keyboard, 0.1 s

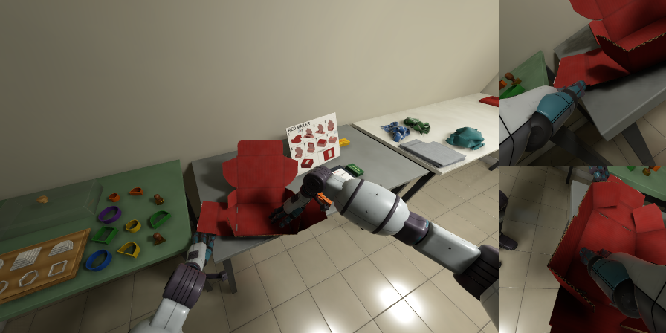R 228 694 407, 39 92 -4, -91 39 11, 35, tips 72 128 92, 38 177 119, 6 190 125. L -182 743 233, 0 100 0, 31 0 -95, 35, tips 72 -128 92, 38 -176 121, 6 -189 126. Base. Head 0 42. Camera 1516, 0 67 74, 100 0 0

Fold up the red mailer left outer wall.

R> x15 L> a2 r2 i1 e2 x3 index 0 2 1
